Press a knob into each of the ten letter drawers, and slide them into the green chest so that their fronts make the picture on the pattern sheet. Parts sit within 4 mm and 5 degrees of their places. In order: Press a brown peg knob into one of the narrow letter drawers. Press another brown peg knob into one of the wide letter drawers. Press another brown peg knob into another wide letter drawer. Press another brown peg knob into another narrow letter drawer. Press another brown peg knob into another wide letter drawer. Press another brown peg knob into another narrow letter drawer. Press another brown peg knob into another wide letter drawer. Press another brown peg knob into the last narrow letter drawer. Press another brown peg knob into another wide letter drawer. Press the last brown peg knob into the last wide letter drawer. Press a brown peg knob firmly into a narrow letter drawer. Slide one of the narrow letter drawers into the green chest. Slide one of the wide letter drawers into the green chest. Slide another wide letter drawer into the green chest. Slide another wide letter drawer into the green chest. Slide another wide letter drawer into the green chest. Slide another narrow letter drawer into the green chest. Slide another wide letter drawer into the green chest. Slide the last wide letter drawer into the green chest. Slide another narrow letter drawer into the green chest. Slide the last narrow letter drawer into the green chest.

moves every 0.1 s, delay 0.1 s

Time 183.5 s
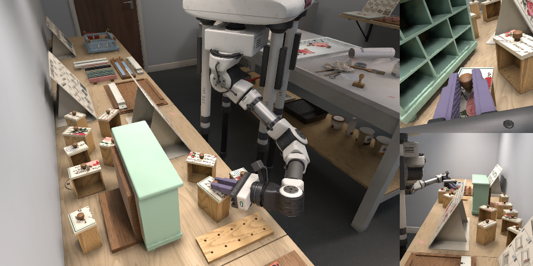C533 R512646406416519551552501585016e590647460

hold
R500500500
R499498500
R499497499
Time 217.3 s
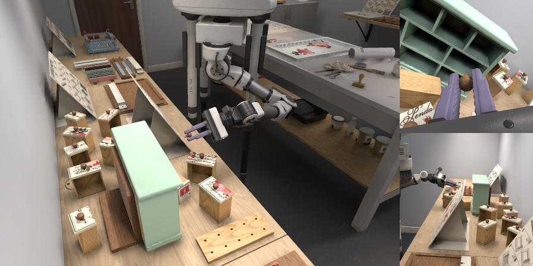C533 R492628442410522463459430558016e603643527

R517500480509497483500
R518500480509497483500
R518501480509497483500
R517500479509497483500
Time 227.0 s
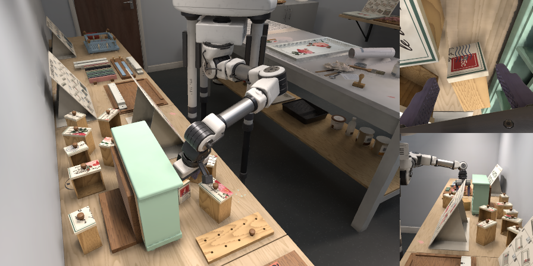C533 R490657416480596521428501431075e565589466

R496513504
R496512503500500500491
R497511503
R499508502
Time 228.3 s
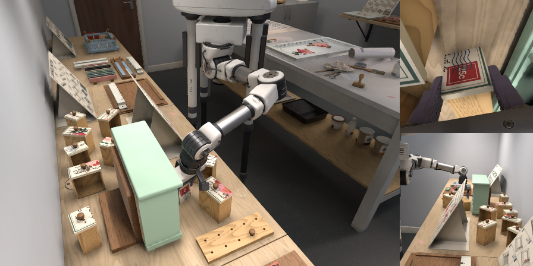C533 R488665418480596521428501431056e565592465

R500500500500500500490
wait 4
R501498500
R502495500
R503491501
R504486502
R506479502
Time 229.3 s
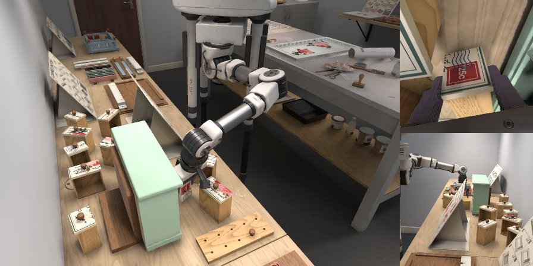C533 R488663418480596521428501431056e565591466

R507473501500501501500
R508467500499501501500
R508462499498502500500
R508456499498502500500
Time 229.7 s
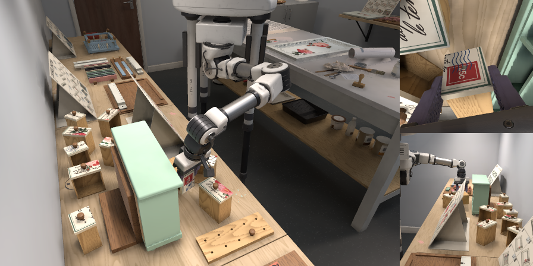C533 R491651418480596520427499431056e568586468

R510452499498503500500
R513452500495505501500
R516458500491507502500
R516472501488509502500
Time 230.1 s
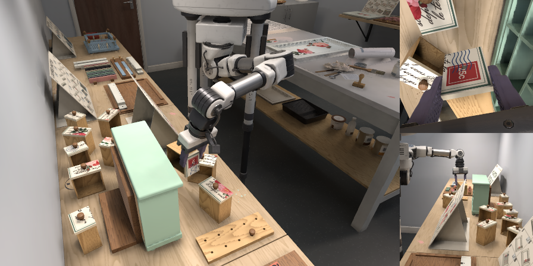C533 R495634418480597517424496435056e570576472

R514485500487511502500
R512493501486512502500
R511494501486513503500
R512492501486512503500
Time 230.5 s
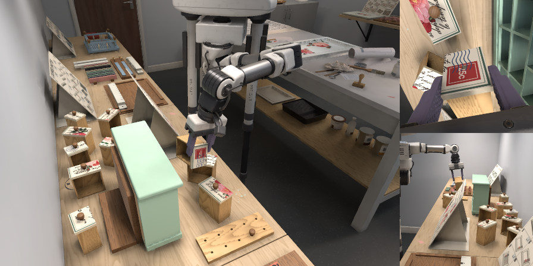C533 R502626418478598500415481451056e578572480

R513492501486512503500
R512492502486512502500
R512492502486512502500
R512492502486512502500e522512520
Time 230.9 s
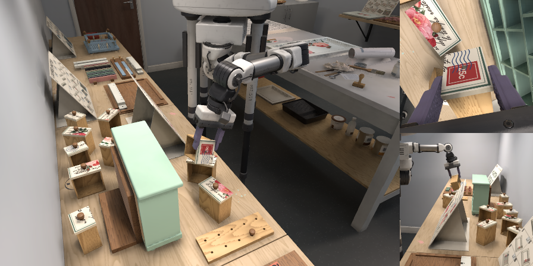C533 R507622419473595484409470472056e587573488

R512491503486512503500
R512492502486512503500
R513493501486512503500
R513494500485512503500
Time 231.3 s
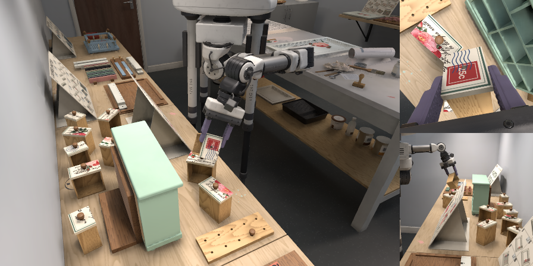C533 R512619419466589471407463495056e596578497

R513495501485512502500
R512497501486512502500
R511499500486512502500
R512501499486512503500
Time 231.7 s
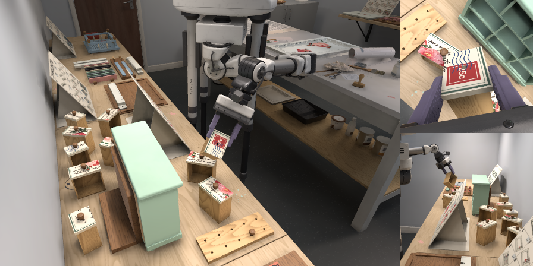C533 R517617420457581459410461519056e603586505

R513502499486512503500
R513504500486512503500
R513505499485512502500
R512505499485512502500
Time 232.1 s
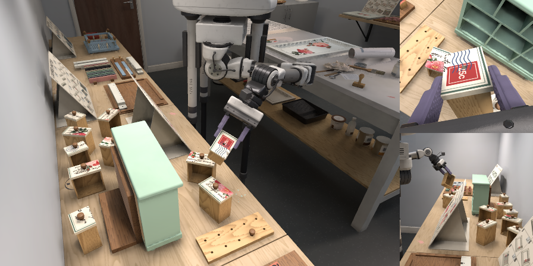C533 R522618419446570452417464542056e608599513

R512505500486512503500
R511505500486512503500
R511505500486512502500
R511505500486512502500
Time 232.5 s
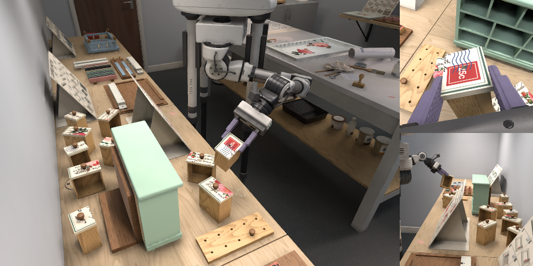C533 R527620419435557449427472562056e610615520

R512505500486512502500
R512505500485512503500
R511508501485512503500
R509516501487512502500
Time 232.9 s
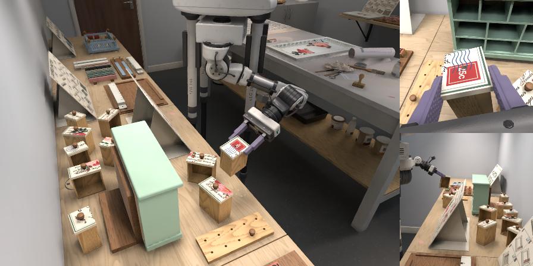C533 R531622419426546450438483576056e607630524

R508525501488511501500
R506531500491508501500
R503534500494505501500
R501533500496503501500
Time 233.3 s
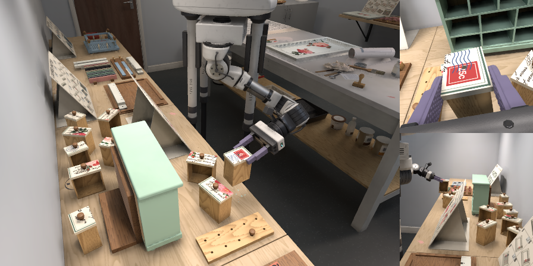C533 R534633419418535455451496587056e602645527

R501531499497502500500
R500526499498502500500
R500521500498502500500
R500516500
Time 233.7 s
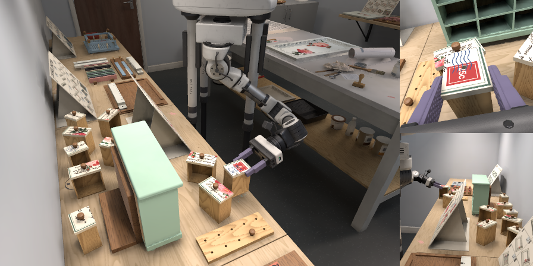C533 R534645419416532457454499589056e597653529

R499513500499501500500
R499509500
R500505500
hold
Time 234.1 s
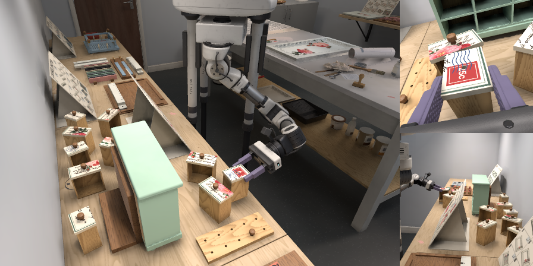C533 R534650419415532457455501589056e595656530

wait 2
R500501500
R500503501
R500505501
R500506500
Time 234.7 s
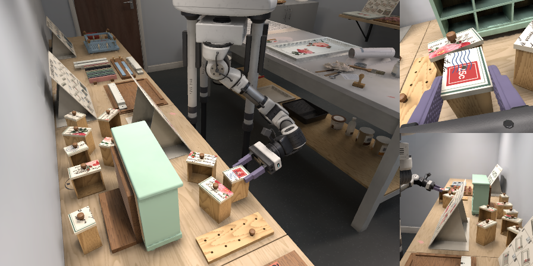C533 R534650419415532457455501589056e594657530

R500506500
R500505500
R500504500
R500503500500500500515
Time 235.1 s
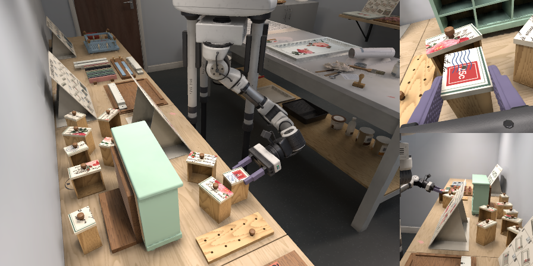C533 R534652419415532457455501589056e594658531

R500501501500500500513
hold
R500501500
hold
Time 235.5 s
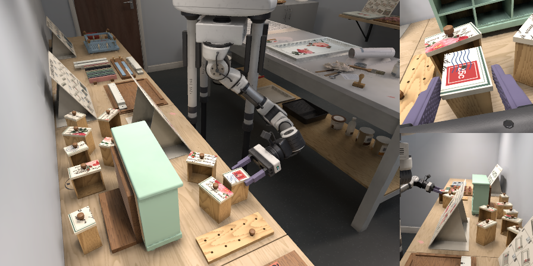C533 R534653419415532457455501589065e593658531

R500497500
R500494500
R500487500
R501481500500501499503
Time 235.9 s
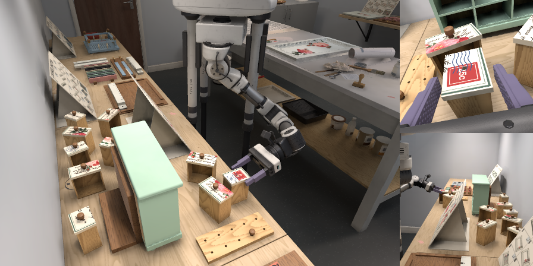C533 R534652419415532457455501589069e594658531

R502479496500503496500
R502481492500505492495
R501487489501507488500
R500492487501508485489
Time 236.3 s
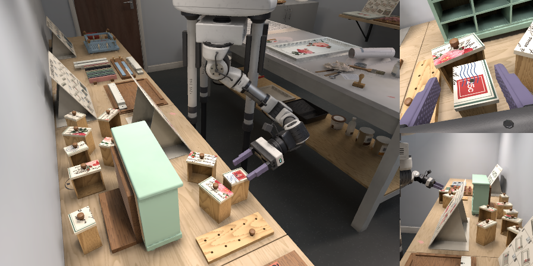C533 R535645418416537461459503591072e598651526

R500496485500509484500
R500496484500510484497
R501496484500510484500
R500495484500510484496
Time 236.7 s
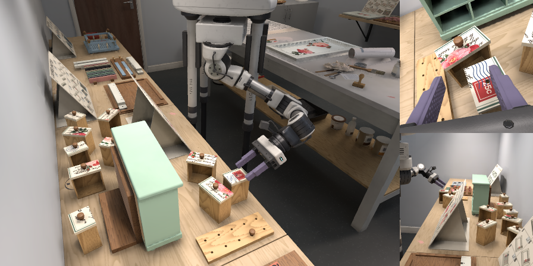C533 R535642413420552470470509595059e601636513

R500495484500509484500
R500496484501509484500
R501497484501509483500
R502498483500509483495
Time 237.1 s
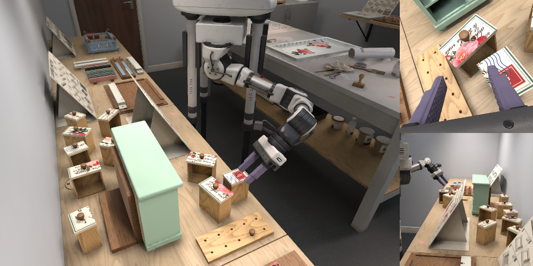C533 R535640406431570481487514598055e599622500

R503499483500509484500
R503501483500510484497
R503504482501510484500
R503507481501509483497
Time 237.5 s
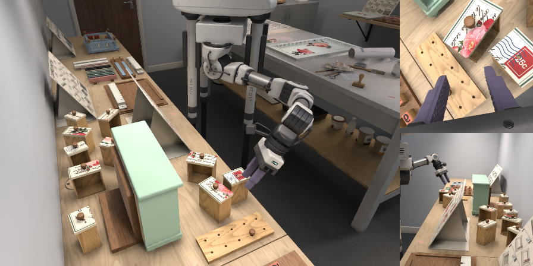C533 R536640399449585490506515599047e593610488

R503508480500509484500
R504508480500509484497
R506511480500510484500
R506513479500510483497
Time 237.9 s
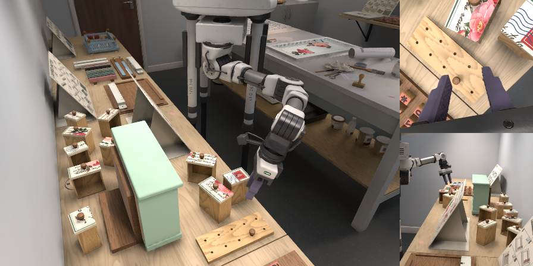C533 R537643391469595497522510597041e583602477

R506516480500509484500
R505518481500508485500
R504525485500507488500
R502530489500505492500
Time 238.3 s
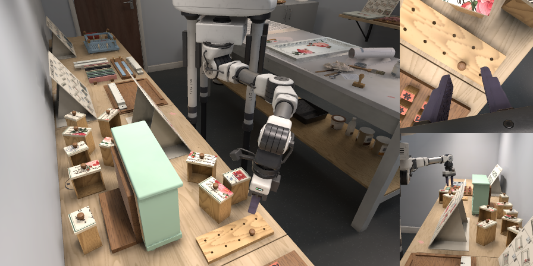C533 R540649382490600500536504593038e571598469

R501532493500502496500
R500528496499501498503
R500522498
R501517498
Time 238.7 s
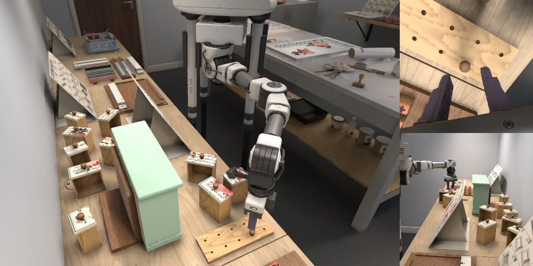C533 R540661379498600500541500591038e566602466

R501511499
R500506499500500500496
R500502500
hold
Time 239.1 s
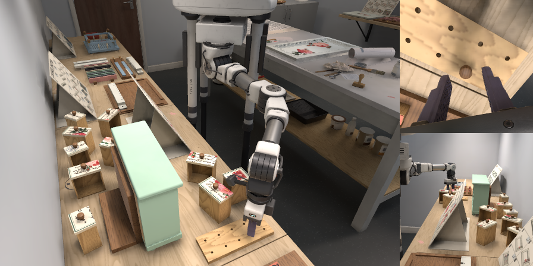C533 R540666378498600500541501591041e566605466

R500500500500500500506
R500500500
hold
hold
hold
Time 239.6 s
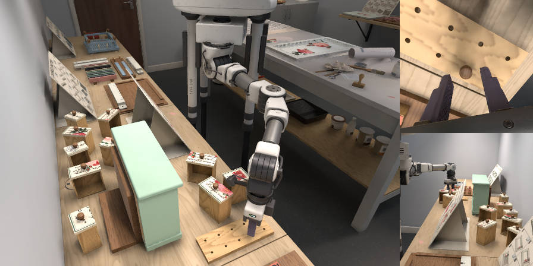C533 R540667378498600500541501591037e566605466

hold
R500502500500500500503
R500504500500500500495
R500507499
R500508499500500500490
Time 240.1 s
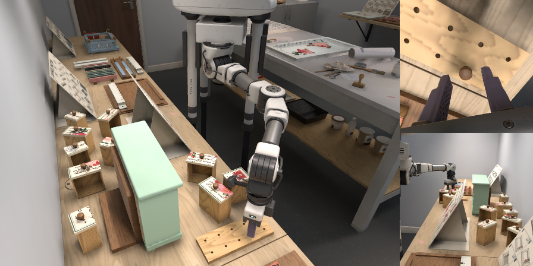C533 R540667379498600500541501591040e566605466

R500509500
R501508500
R501506500
R500504500
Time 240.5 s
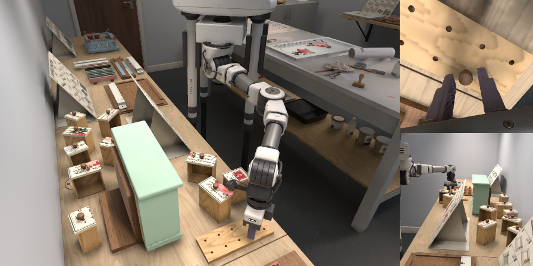C533 R541671378498600500541501591030e565607465

R499504500
R499503500500500500503
hold
hold
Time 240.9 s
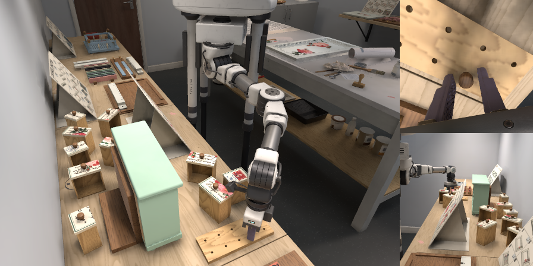C533 R540672378498600500541501591030e565608465

R500500500500500500470
hold
hold
hold
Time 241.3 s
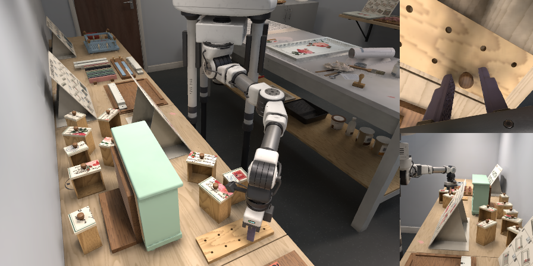C533 R540672378498600500541501591033e565608465

hold
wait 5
R500499500
R499498500
R499496501
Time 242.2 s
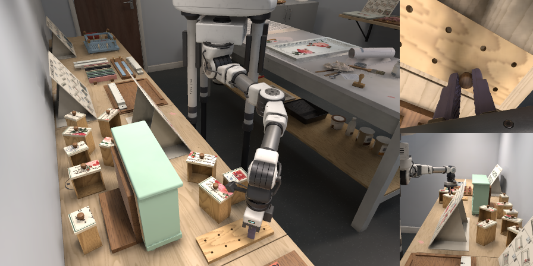C533 R540672378498600500541501591016e565608465

R500495501
R500493500
R500490500
R500484500
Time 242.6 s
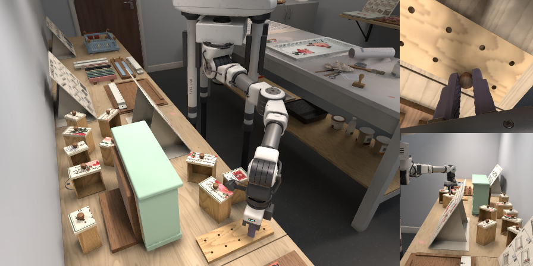C533 R540671379498600500541501591016e566607466

R500478501500501500500
R499470503500504500500
R498464506500507500500
R500458510500511500500
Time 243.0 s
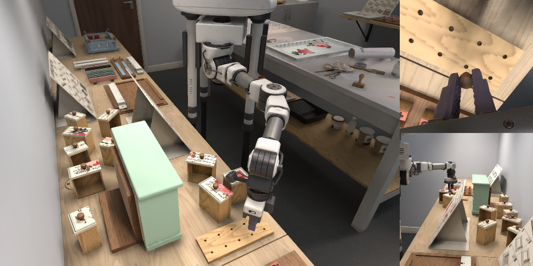C533 R540662379498600500543501590016e567603466

R501456514501514500500
R499461521501516500500
R495469528501517500500
R493479536500518500500
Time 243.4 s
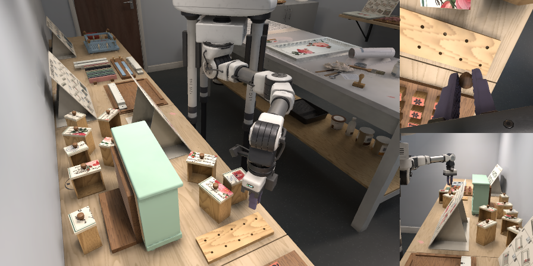C533 R540646383499600500557501582016e572594469

R493487541500518500500
R492495543501517500500
R491500542501515500500
R490503538501513501500
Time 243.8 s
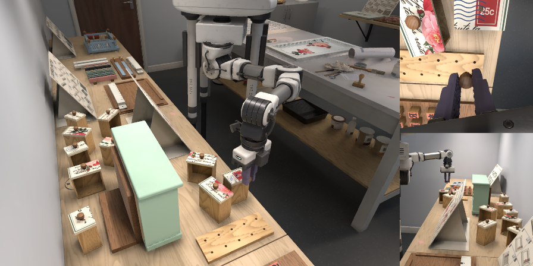C533 R538638399499600500576501566016e583591478

R490505534501511501500e516508515
R492509526501509500500
R495512519501506500500
R497514512501504500500
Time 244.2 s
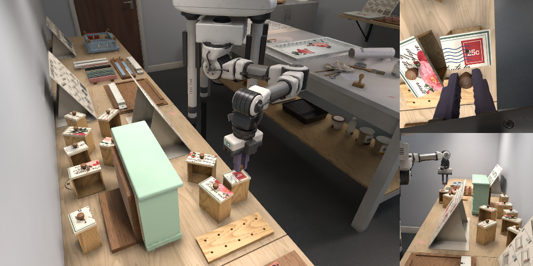C533 R534640415499600500587501550016e590593485

R498513508
R499509504
hold
R500502500
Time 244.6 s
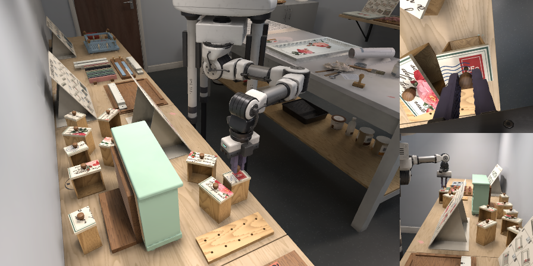C533 R533645418499600501589500547016e592595486

hold
hold
hold
R499501500
R499503500
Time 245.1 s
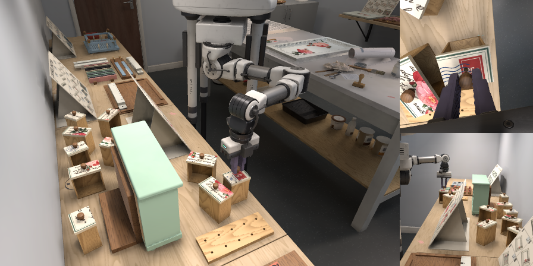C533 R533646419499600501588500547016e592595486

R499505501
R500505501
hold
R500502501
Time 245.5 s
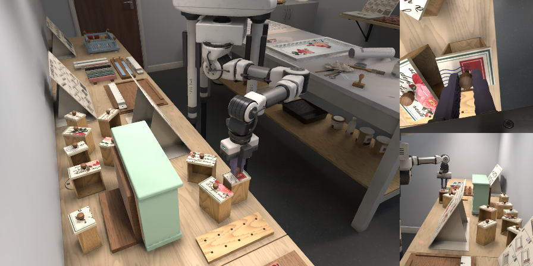C533 R532647419499600501588500547016e592596486

R500503500
R500504500
R500503500
R500502500
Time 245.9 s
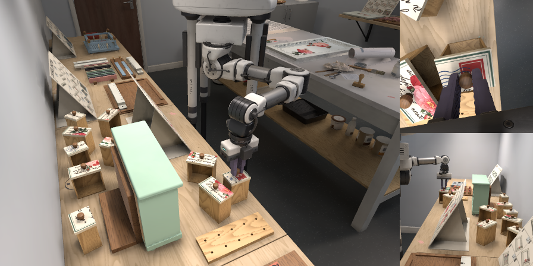C533 R532648419499600501588500547016e592597486

hold
hold
hold
R500502500
R500504500
